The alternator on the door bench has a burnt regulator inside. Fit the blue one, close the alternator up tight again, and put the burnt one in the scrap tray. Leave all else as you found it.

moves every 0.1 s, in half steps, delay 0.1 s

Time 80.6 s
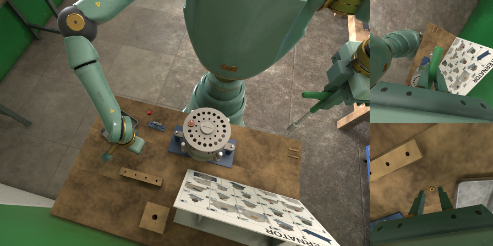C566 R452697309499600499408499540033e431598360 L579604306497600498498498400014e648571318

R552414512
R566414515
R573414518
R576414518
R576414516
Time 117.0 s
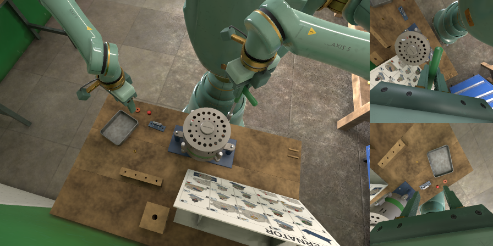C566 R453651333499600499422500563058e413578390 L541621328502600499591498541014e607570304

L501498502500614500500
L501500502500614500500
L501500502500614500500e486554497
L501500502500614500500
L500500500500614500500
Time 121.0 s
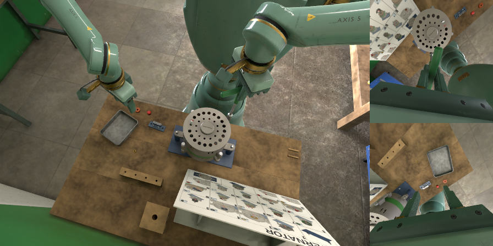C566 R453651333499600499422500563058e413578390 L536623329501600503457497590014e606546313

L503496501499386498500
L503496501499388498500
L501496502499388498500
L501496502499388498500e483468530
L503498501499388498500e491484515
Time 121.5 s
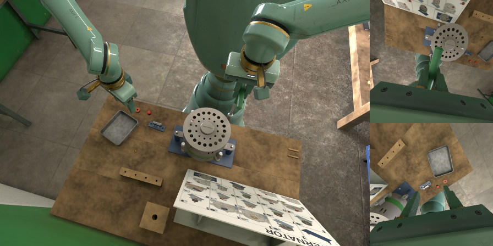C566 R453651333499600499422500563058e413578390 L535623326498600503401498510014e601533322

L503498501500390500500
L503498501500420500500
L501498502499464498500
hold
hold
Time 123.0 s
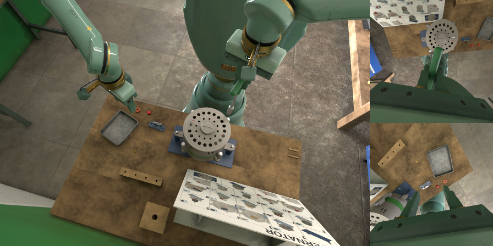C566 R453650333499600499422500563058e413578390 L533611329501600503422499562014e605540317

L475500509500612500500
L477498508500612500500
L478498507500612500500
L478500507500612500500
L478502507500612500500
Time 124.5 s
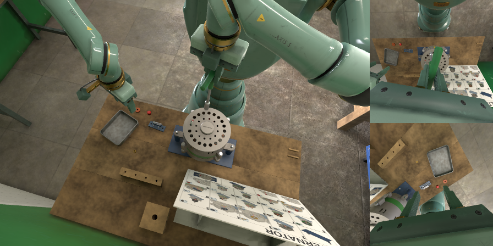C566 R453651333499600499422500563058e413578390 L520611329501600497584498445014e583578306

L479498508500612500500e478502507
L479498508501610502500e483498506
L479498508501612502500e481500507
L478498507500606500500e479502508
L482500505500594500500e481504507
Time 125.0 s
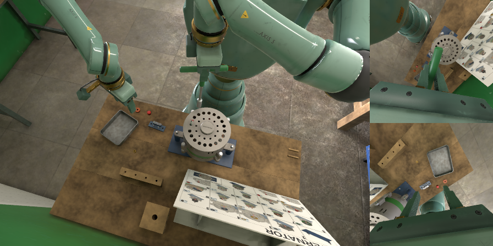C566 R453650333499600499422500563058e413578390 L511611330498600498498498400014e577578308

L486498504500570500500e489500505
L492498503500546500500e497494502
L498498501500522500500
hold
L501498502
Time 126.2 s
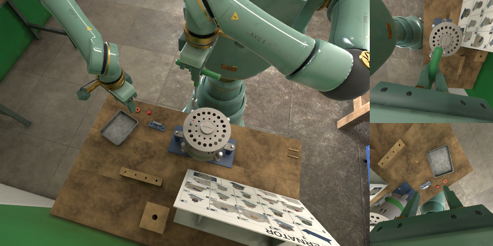C566 R453651333499600499422500563058e413578390 L507614331497600500464499407014e574579309

L495528503498476501500
L497526502500484500500
L498522501500492500500
L500514500
L501506502
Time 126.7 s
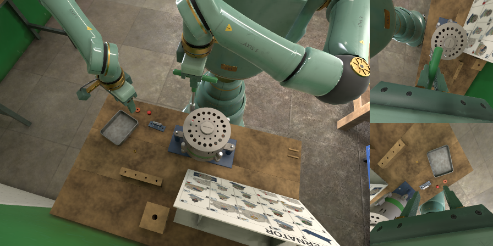C566 R453651333499600499422500563058e413578390 L506621331497600499478498402014e573582309

hold
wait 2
L503500501
L504504500
L504508500
L503510501
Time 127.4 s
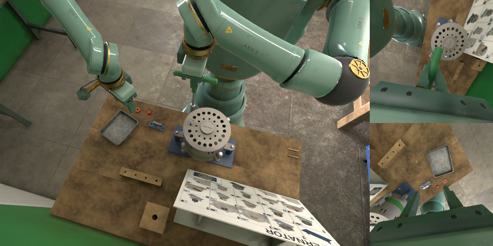C566 R453651333499600499422500563058e413578390 L507622331497600498478498402014e574584309

L501506502500476500500
L501502502500434500500
L501498502500404500500
L501498502500394500500
L501498502502394499500e502456503
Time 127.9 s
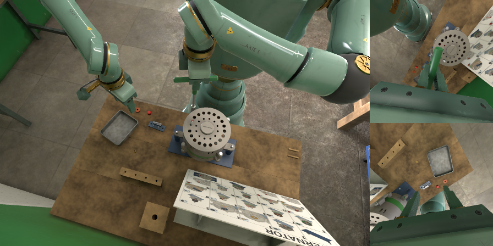C566 R453651333499600499422500563058e413578390 L508624331497600498518498402014e575580309

L501498502502392499500
L499498503502392499500
L499498503501392497500
L499498503501392497500
L501498502502392499500
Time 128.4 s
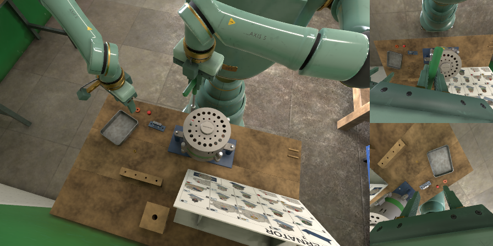C566 R453651333499600499422500563058e413578390 L511624333500600497591499460014e576568310

L501498502500394500500
L501498502500392500500
L499498503499394498500
L499498503501394497500
L500498500502394499500
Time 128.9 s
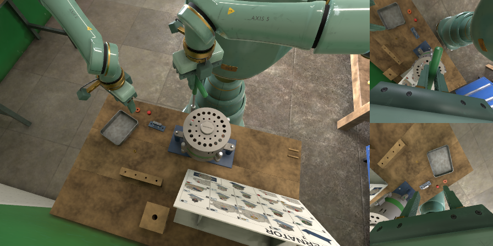C566 R453651333499600499422500563058e413578390 L510624336503600499585499553014e576555315

L502496499500392500500
L502496499500392500500
L501496502499394498500e488450541
L500496500499394498500e488462534
L500496500499394498500e492482517
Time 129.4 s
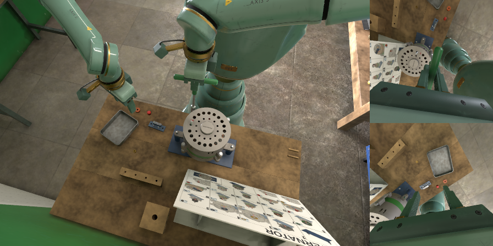C566 R453651333499600499422500563058e413578390 L507624337502600502503498600014e574543323

L502496499499394498500e498496504
L503496501500392500500e500500500
L503496501500392500500e502500499
L503496501499392498500e500500500
L501498502499392498500e501504497
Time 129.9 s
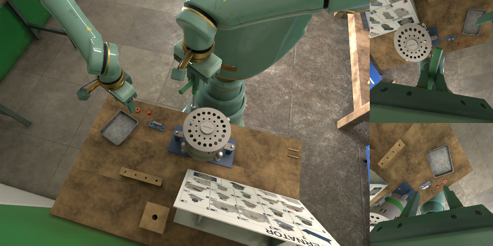C566 R453651333499600499422500563058e413578390 L505624336500600503419498559014e573540325

L501500502500394500500e502504496
L503500501502394499500
L503498501502392499500
L502494503500414500500
L502490503499458498500
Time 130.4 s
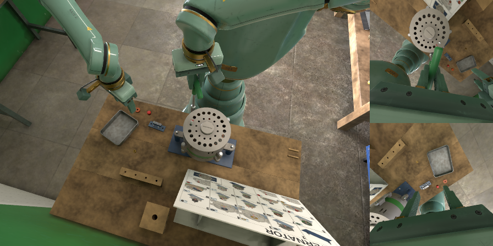C566 R453651333499600499422500563058e413578390 L504624332497600502406498466014e572538327

L502486503500488500500
L501488502502516499500
L500494500500558500500
L500498500500592500500
L500498500500608500500
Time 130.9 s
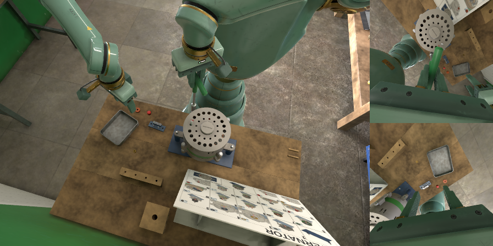C566 R453651333499600499422500563058e413578390 L504622333498600502406499465014e572537328

L502498499500610500500
L500498500501610502500
L499500503500612500500
L498500501500610500500
L499500503500610500500
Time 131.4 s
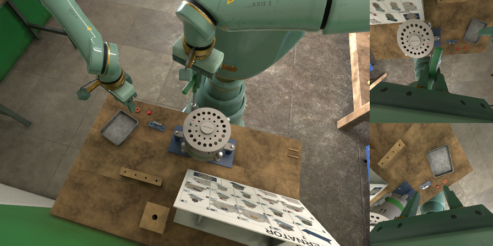C566 R453651333499600499422500563058e413578390 L505621336500600503420498560014e575549318

L501498502500610500500
L501498502500610500500
L501498502500610500500
L500500500500610500500
L501500502500610500500
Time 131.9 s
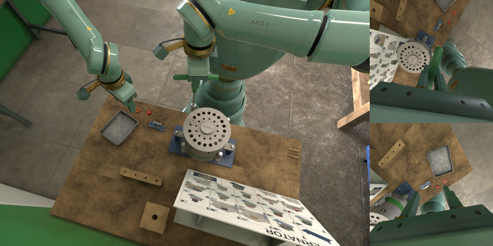C566 R453651333499600499422500563058e413578390 L508621337503600502506498600014e576562312

L501498502500608500500
L501498502498610501500
L501498502500612500500
L502500503500610500500
L502500503500610500500
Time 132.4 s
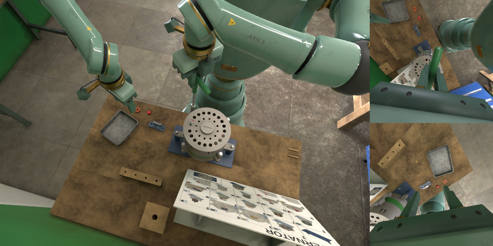C566 R453651333499600499422500563058e413578390 L511621336503600499588498548014e575575309

L501498502500610500500e491552501
L501498502500610500500
L501498502500610500500
L501498502498610501500e493530504
L500498500500608500500e497514502
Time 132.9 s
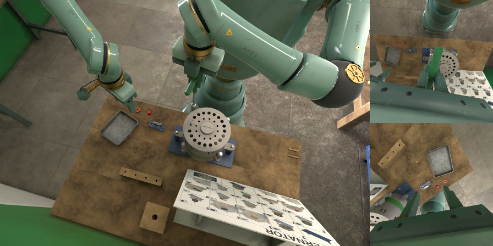C566 R453651333499600499422500563058e413578390 L511621332501600497588498452014e573587310

L500500500500610500500e500502500
L500500500500610500500e502498499
L500498500501608502500e502498499
L501498502501608502500e502502499
L503498501500610500500e500500500
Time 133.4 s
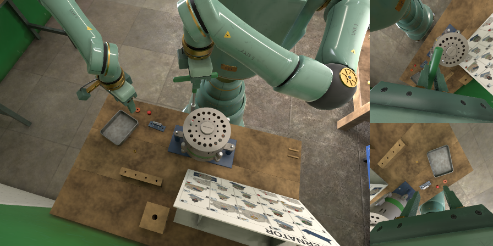C566 R453651333499600499422500563058e413578390 L508622331498600498508499400014e572589310

L501498502498612501500e497508502
L500498500500606500500
L501498502500592500500
L500498500500574500500
L501498502500556500500
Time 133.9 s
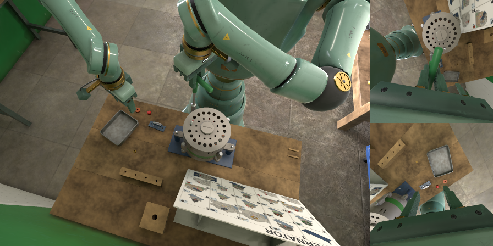C566 R453651333499600499422500563058e413578390 L505622332497600501424498435014e571593311

L501498502500534500500
L499498503500516500500
hold
hold
L502498499500500500500
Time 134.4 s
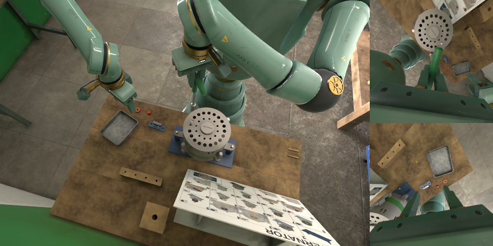C566 R453651333499600499422500563058e413578390 L504621333497600502409498460014e570595311

hold
hold
L501500502
L501504502
L500506500
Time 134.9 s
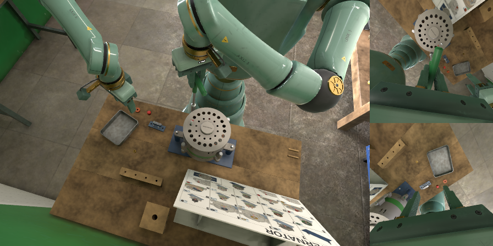C566 R453651333499600499422500563058e413578390 L504622333497600502409498460014e571595311

L502508499
L503506501500484500500
L501504502500444500500
L501500502499408498500e507472493
L500498500500392500500
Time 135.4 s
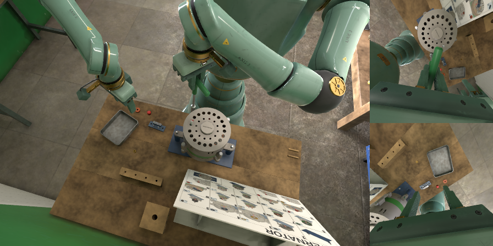C566 R453651333499600499422500563058e413578390 L505624332497600501422498437014e571595311

L500498500500390500500
L501498502500390500500
L501498502499388498500
L501496502499390498500e508452497
L501496502502390499500
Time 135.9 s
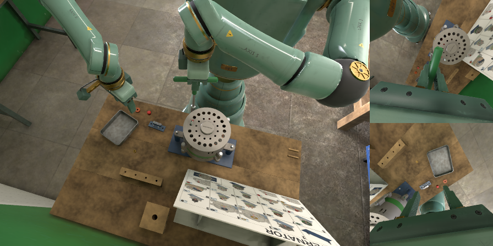C566 R453651333499600499422500563058e413578390 L508624330497600498511498401014e574584309

L501496502500392500500
L501496502500390500500
L501496502500390500500
L501496502502390499500
L501496502502390499500
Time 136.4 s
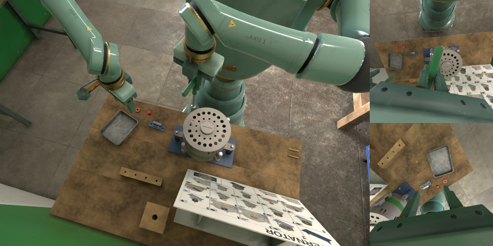C566 R453651333499600499422500563058e413578390 L511624332500600497589499455014e576572309

L500496500502390499500
L499496503499392498500
L499496503499390498500
L498496501500388500500
L500496500500390500500
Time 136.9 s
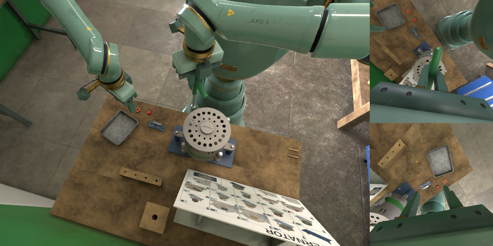C566 R453651333499600499422500563058e413578390 L510624336503600499585498552014e576558313

L500496500500390500500
L500496500498390501500
L500498500498390501500
L500498500498392501500
L499498498498390501500
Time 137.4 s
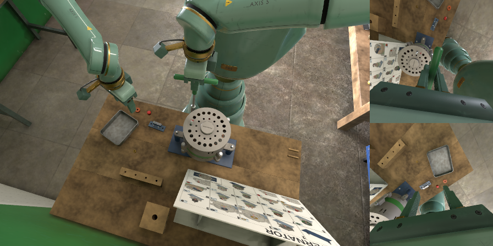C566 R453651333499600499422500563058e413578390 L508624337502600502503498600014e575546320

L500496500498390501500e493474523
L500496500498390501500e499494506
L502496499498390501500e498500501
L501496497500390500500e502500499
L502496499500388500500e502500499
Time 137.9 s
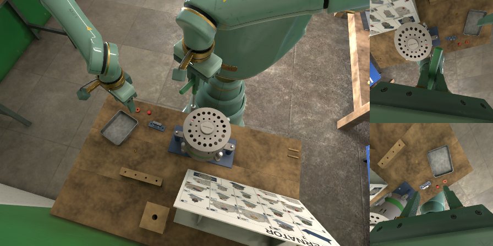C566 R453651333499600499422500563058e413578390 L505624336500600503418498557014e573541325

L502496499497388499500e501498502
L503496501497390499500e500492507
L502496499498390501500e498488511
L503496501498406501500
L503492501497446499500
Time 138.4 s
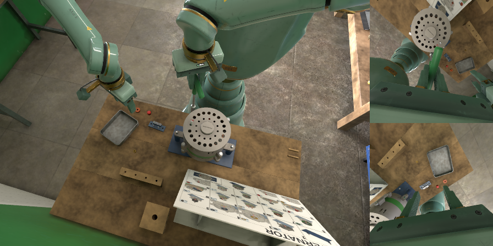C566 R453650333499600499422500563058e413578390 L504623332497600502407498462014e573540325

L501486502
L500486500499508498500
L500492500500550500500
L500498500500590500500
L502500499500612500500
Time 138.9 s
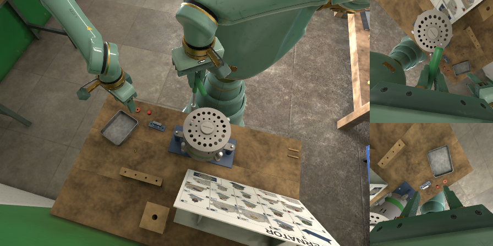C566 R453651333499600499422500563058e413578390 L504621333497600501405498470014e573538326

L500498500500614500500
L500498500500614500500
L501498502500612500500
L501500502500614500500
L499500503500612500500
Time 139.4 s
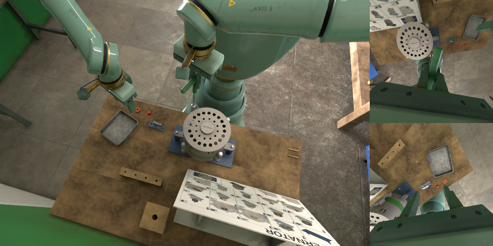C566 R453651333499600499422500563058e413578390 L505621336500600503426498567014e576551316

L499500503499612498500
L499498503499612498500
L499498503500612500500
L501500502500614500500e498560485
L501500502500614500500
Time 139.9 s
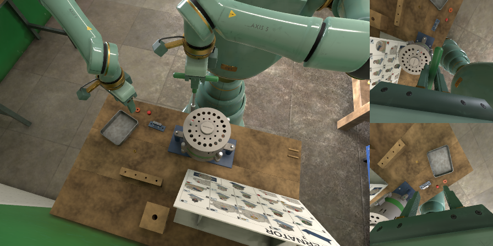C566 R453651333499600499422500563058e413578390 L508621337502600501519498598014e576564311

L501500502500612500500
L501498502498614501500
L501498502498614501500
L501498502500614500500
L501500502499614498500
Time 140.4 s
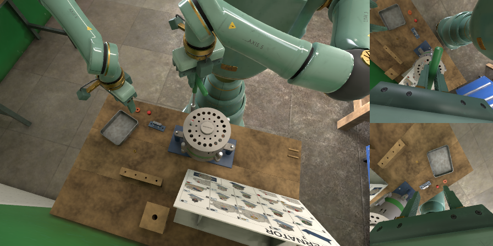C566 R453651333499600499422500563058e413578390 L511621335502600498594499534014e575578309

L501500502498614501500
L501498502500612500500e489548505
L501498502500612500500e493536504
L501500502500614500500e495512503
L500498500498614501500e500498500
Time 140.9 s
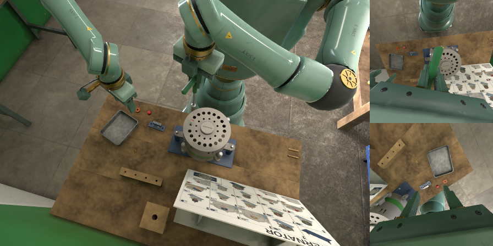C566 R453650333499600499422500563058e413578390 L510621332500600497578499438014e573589310

L502498499498610501500e500498500
L502498499500596500500e502498499
L501498502500580500500e500500500
L501500502500560500500e500498500
L501498502500542500500
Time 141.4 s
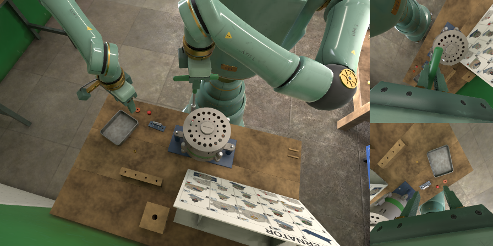C566 R453651333499600499422500563058e413578390 L508621330497600498503498400014e573589310

L502498499500520500500e502496499
hold
L500498500500500500500
hold
hold
L501498502
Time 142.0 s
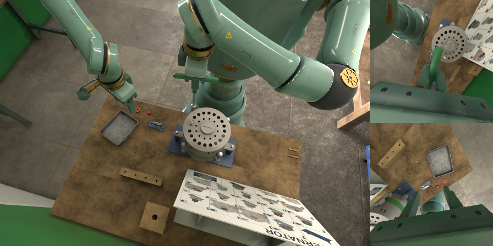C566 R453651333499600499422500563058e413578390 L507621330497600499489498401014e573589310

L501500502
L499502503
L499506503
L499508503
L501506502500472500500
L501502502500428500500
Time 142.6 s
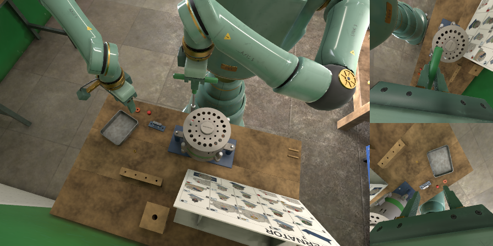C566 R453651333499600499422500563058e413578390 L507623330497600499489498401014e573590310

L501498502500398500500
L499498503500388500500
L499498503500388500500e506454498
L501496502500386500500
L501496502500388500500
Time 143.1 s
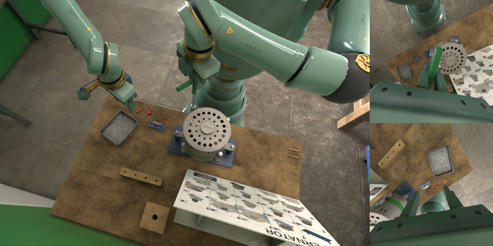C566 R453651333499600499422500563058e413578390 L510624331499600497568498426014e575580309

L501496502500386500500
L499496503500386500500
L499496503500386500500
L498496501500386500500
L498496501500386500500
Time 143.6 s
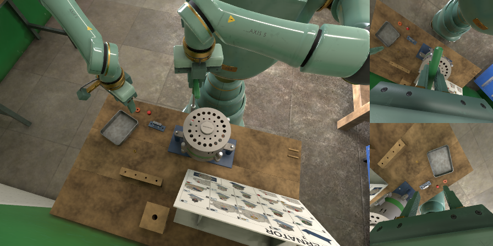C566 R453651333499600499422500563058e413578390 L511624335502600498598499520014e576566311

L500496500501388502500
L500496500501388502500
L500496500500386500500
L498496501500386500500
L500496500500386500500
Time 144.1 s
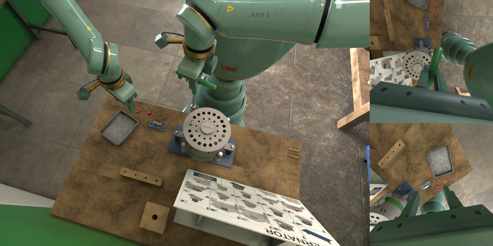C566 R453651333499600499422500563058e413578390 L508623337503600501534498594014e576552316

L503496501500386500500
L503496501500386500500
L503496501499386498500e490466530
L501496502499386498500e492482517
L503496501500386500500e498496504
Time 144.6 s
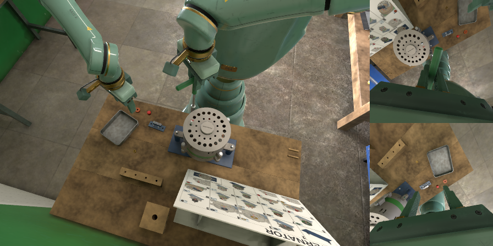C566 R453651333499600499422500563058e413578390 L505623336500600503436498577014e573541325

L503496501500388500500e501502497
L503496501502388499500e501506494
L501496502502386499500e500500500
L501498502500386500500
L501494502500414500500
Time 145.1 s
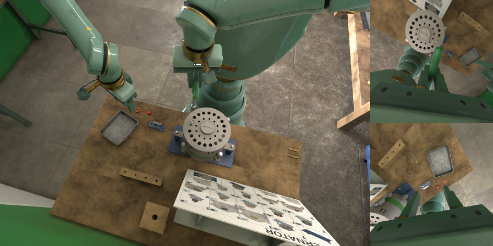C566 R453651333499600499422500563058e413578390 L504623333498600502401498486014e573540325

L501490502500458500500
L499486503
L501488502501520502500
L502492499500564500500
L502498499500600500500
